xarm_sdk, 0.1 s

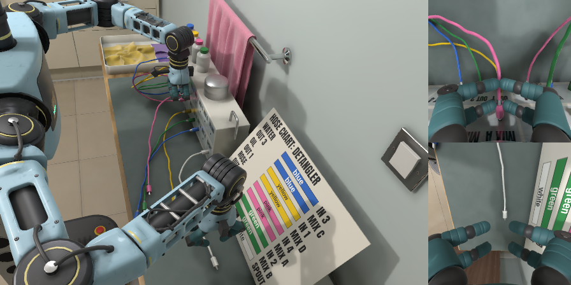R 417 -384 910, 0 0 -100, 100 0 0, 24, tips 19 -20 109, 19 20 109, -19 20 109, -19 -20 109. L 486 156 899, 0 0 -100, 6 100 0, 0, tips 19 6 110, 19 -8 110, -19 -12 109, -19 12 108. Base. Camera 224 -723 1590, 31 65 -69, 93 -34 10
right.set_servo_cartesian([416.7, -383.5, 910.4, 179.9, 0.0, 89.9])
right.set_gripper_position(183)
right.move_thumb(18.6, -20.0, 109.0)
right.move_index(18.6, 20.3, 109.3)
right.move_middle(-18.6, 20.3, 108.9)
right.move_ring(-18.6, -20.3, 109.3)
left.set_servo_cartesian([485.9, 156.3, 898.9, -179.9, -0.1, 176.4])
left.set_gripper_position(0)
left.move_thumb(18.6, 6.1, 110.1)
left.move_index(18.6, -7.6, 110.0)
left.move_middle(-18.6, -12.3, 108.8)
left.move_ring(-18.6, 12.0, 108.5)
base.move(0.0, 0.0, 0.0)

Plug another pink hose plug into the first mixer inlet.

right.set_servo_cartesian([416.6, -383.4, 910.5, 179.9, 0.1, 89.9])
right.move_thumb(18.6, -20.4, 109.0)
right.move_index(18.6, 20.8, 108.8)
right.move_middle(-18.6, 20.6, 108.8)
right.move_ring(-18.6, -20.9, 108.6)
left.set_servo_cartesian([488.5, 156.8, 899.3, -179.9, 0.0, 176.4])
left.set_gripper_position(1)
left.move_thumb(18.6, 0.3, 106.1)
left.move_index(18.6, 1.1, 104.1)
left.move_middle(-18.6, -5.4, 104.7)
left.move_ring(-18.6, 5.6, 104.6)
